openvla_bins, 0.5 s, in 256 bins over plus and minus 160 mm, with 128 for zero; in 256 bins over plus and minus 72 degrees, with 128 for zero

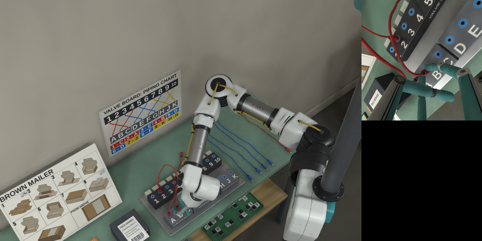R -16 345 1677, -37 39 84, 60 80 -11, 39, tips 0 53 154, 10 7 201, -10 6 201. Base. Camera 1565, -2 -67 -74

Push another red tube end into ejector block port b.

124 126 132 128 127 129 35 128 128 128 128 128 128 128 128 128 128 128 128
